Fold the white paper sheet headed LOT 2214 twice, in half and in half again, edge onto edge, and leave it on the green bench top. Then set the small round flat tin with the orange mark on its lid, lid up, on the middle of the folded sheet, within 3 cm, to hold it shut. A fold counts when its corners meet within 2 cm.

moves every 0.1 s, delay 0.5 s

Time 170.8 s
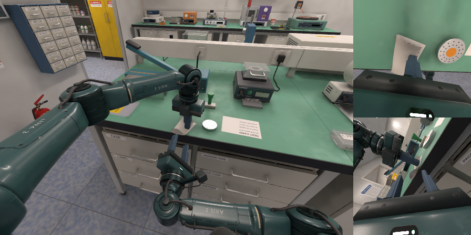C538 R502599344513497599575565492059e569591278 L509604369501600501588500453000e446549327 E515538

R492504506504492455500 L490509501499513501500
R492504507505492456500 L490509501499513501500
R491504507505491456500e496468515 L489509500500513500500
R491504506505491456500e494466514 L490508498500513500500
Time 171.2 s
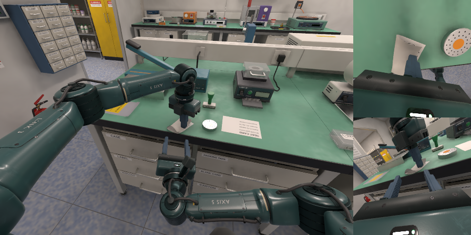C538 R498599345499498600600503501060e572581285 L506604370501600501577500437000e443549327 E515538

R492504506505492455500e492466512 L490509496499514501500
R493505509508492456500e491472509 L490509494499514501500
R494506511511492459500e494483505 L490508493499513501500
R496506510510494467500e498492502 L491508495499510500500
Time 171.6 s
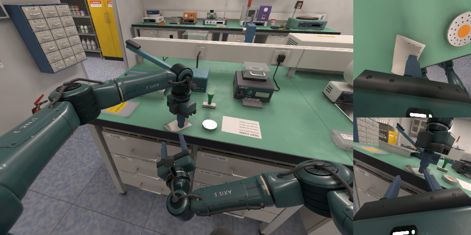C538 R495601348483496599578439511060e571568291 L503604370501600501563501423000e440549327 E515538

R497504507506496478500e503499500 L494508496499507500500
R498502504503497489500e504502499 L496508498499504501500
hold
R501500501500500500500
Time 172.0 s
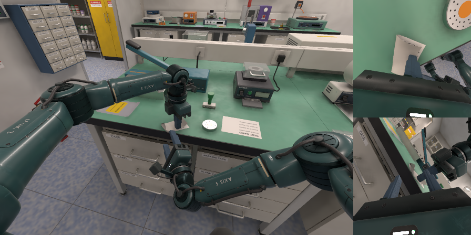C538 R492603351470500595521403506060e568557295 L499604368500600501546501411000e437549326 E515538

L497508499
hold
hold
R499501502 L498508498
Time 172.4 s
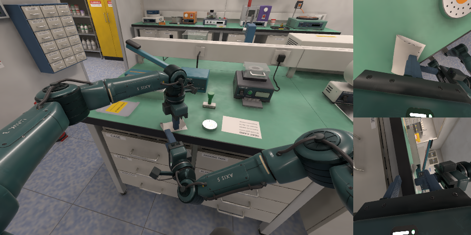C538 R491604353465500594500400500060e568557295 L498604367500600501540501408000e435549326 E515538

R498501503 L498508496
R498501504 L499508493
R498500506 L500508491
R498500508 L501508490
R497501508 L501508490
R497501507 L501508490
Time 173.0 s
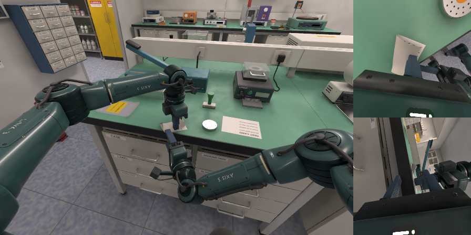C538 R491604353466500594501400500060e568557295 L498604367500600501540501408000e435549326 E515538

R498501505 L500508492
R499501504 L500508494
hold
L499508497
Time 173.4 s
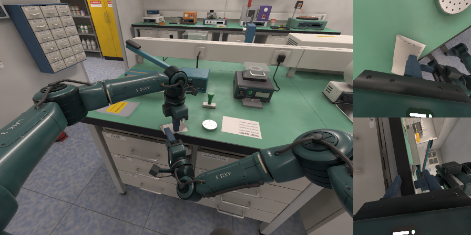C538 R490604356466500594501400500060e567557295 L499604364500600501540501408000e434549326 E515538

hold
hold
hold
R501500501500500500460
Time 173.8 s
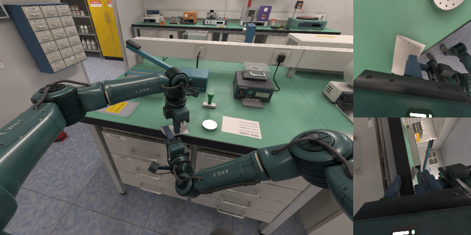C538 R489604358466500594501400500060e566557295 L499604362500600501540501408000e433549326 E515538

R502500502500500500460
R502500502500500500460
R501500501500500500460
R500500500500500500464
hold
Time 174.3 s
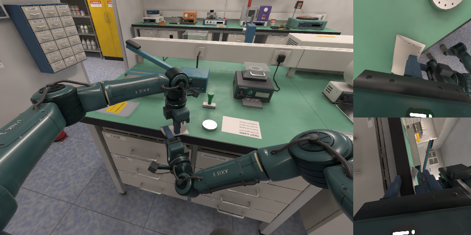C538 R489604358466500594501400500059e566557295 L499604361500600501540501408000e433549326 E515538

hold
R500502501
hold
R501498501499500501500
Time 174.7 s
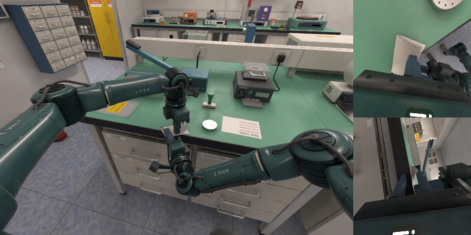C538 R490604358466500594501400500023e567557295 L499604361500600501540501408000e433549326 E515538

R501496501496500509500
R501494502493501520500
R502493502489501530500
R504492502487500536500
